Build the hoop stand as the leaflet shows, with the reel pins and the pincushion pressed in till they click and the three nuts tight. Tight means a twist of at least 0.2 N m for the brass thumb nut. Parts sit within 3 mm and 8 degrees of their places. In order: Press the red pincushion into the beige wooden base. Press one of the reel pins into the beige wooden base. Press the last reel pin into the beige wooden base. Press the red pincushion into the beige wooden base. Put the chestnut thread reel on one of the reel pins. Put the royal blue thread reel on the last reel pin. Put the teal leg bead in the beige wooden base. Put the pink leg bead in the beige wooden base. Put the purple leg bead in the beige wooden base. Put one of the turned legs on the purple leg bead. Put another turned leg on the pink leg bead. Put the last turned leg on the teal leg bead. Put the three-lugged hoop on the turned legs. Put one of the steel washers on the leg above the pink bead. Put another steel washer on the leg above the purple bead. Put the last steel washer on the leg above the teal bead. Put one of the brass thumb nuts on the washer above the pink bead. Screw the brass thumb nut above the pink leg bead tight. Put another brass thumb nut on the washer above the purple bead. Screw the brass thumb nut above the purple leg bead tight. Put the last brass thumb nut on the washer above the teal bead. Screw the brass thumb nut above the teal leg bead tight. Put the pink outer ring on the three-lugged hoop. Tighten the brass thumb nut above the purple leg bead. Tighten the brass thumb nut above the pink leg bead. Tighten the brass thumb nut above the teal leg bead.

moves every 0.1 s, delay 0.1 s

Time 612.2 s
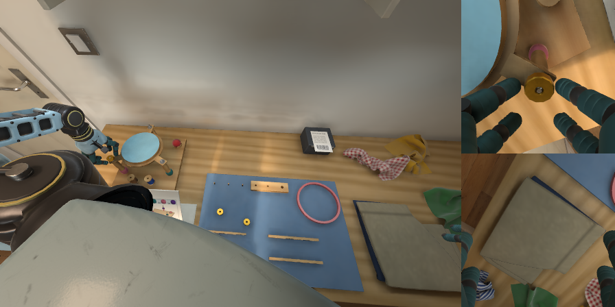C557 R635604250500600500449500586112t519434631i519566631m481566631r481434631e614546176 L380640339492600505444499417029t518523631i519477631m481477631r481523631e382543273 E529557

L499501499500500500500
hold
hold
hold
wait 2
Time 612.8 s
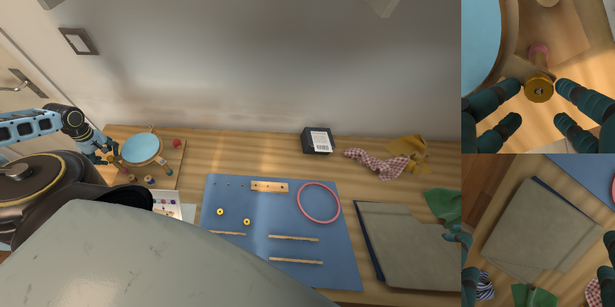C557 R635604250500600500449500586112t519434631i519566631m481566631r481434631e614546176 L379640339492600505444500417029t518523631i519477631m481477631r481523631e382543273 E529557

L498502500
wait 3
Lt500499500m500501500r500499500
Lt500495500i500504500m500504500r500495500
hold
Lt500495500m500504500r500495500
Lt500496500i500504500m500504500r500495500
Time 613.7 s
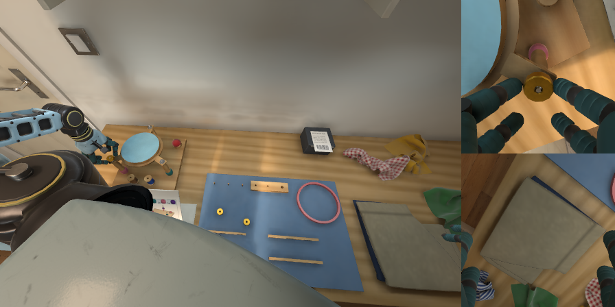C557 R635604250500600500449500586112t519434631i519566631m481566631r481434631e614546176 L379640340492600505444500417024t518519631i519479631m481479631r481520631e382543274 E529557

Lm500504500
Li500504500m500504500
hold
L499502500i500502500m500499500
